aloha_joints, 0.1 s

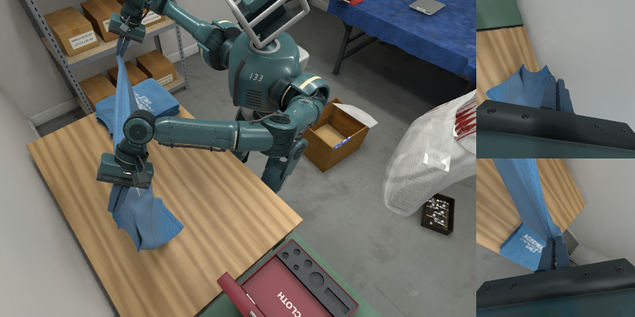R joints 141 76 -100 122 -88 107 -21, 381 -372 1247, 45 -24 -86, 76 -41 51, 4. L joints 118 22 -103 61 -95 74 -77, 683 180 1246, 62 10 -78, 72 -48 51, 4. Torso joints 438. Base. Camera 683 623 1871, -39 -46 -80, -76 65 0
[2.052, 0.388, -1.792, 1.070, -1.660, 1.297, -1.349, 0.03, 2.468, 1.318, -1.754, 2.122, -1.541, 1.873, -0.367, 0.04, 0.438, 0.000, 0.000, 0.000]

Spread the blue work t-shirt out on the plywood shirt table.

[2.051, 0.389, -1.794, 1.075, -1.662, 1.294, -1.342, 0.00, 2.466, 1.321, -1.756, 2.129, -1.545, 1.870, -0.366, 0.01, 0.443, 0.000, 0.000, 0.000]
